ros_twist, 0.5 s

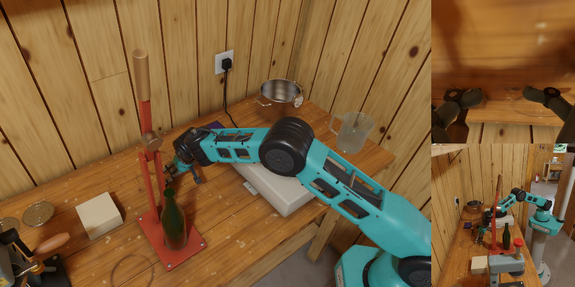R 645 -302 20, 21 -37 -91, 74 67 -10, 36, tips 0 -26 108, 19 87 107, 0 25 109, -19 86 108. Camera 436 374 818, 11 -71 -69, -99 -16 2

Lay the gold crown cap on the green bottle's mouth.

twist: {linear: {x: -0.017, y: -0.010, z: 0.000}, angular: {x: 0.00, y: 0.00, z: 0.00}}
gripper: {position: 0.037}
thumb: {thumb_x: 0.000, thumb_y: 0.000, thumb_z: 0.000}
index: {index_x: 0.000, index_y: 0.001, index_z: -0.002}
middle: {middle_x: 0.000, middle_y: 0.000, middle_z: 0.000}
ring: {ring_x: 0.000, ring_y: 0.000, ring_z: 0.000}
